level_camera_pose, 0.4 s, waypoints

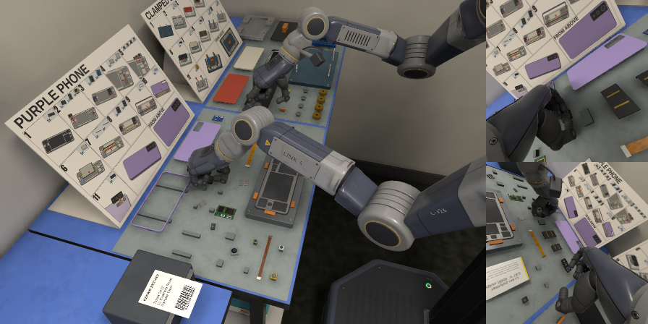R 55 568 785, 0 100 0, -96 0 -27, 26, tips 16 18 106, 17 75 107, 6 44 75, -10 40 66, -21 39 60. L -99 640 576, 0 100 0, 97 0 -22, 7, tips 17 -31 106, 18 -61 108, 6 -43 74, -10 -40 66, -22 -39 59. Base. Camera 636, -2 71 71, 100 3 0
R514642446500600500404500473026t500500500i500500500m500500500r500500500l500500500 L475660394500600500597500478007t500500500i500500500m500500500r500500500l500500500 B500500500

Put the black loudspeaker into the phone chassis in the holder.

Rr499500500 L476659394500600500597500478000t501496499i501504498m500500495r500500495l501499497
